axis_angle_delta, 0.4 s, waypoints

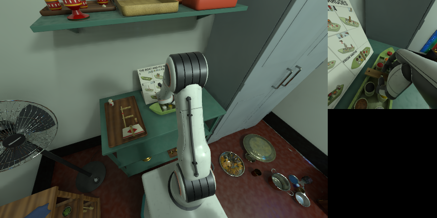R 640 -205 57, 40 -5 -91, 0 -100 5, 10, tips 24 44 154, 25 88 157, 9 64 91, -14 60 82, -31 59 74. Base. Camera 14 129 788, 61 -23 -76, -35 -94 0

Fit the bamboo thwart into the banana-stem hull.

position: 0.0 0.0 0.2; rotation: -0.24 0.95 -0.21 0.9; gripper: 0.0; thumb: 0.0 0.4 -0.1; index: 0.0 -0.3 -0.2; middle: 0.0 0.0 0.0; ring: 0.0 0.0 0.1; little: 0.0 0.0 0.0
base: 0.0 0.0 0.0
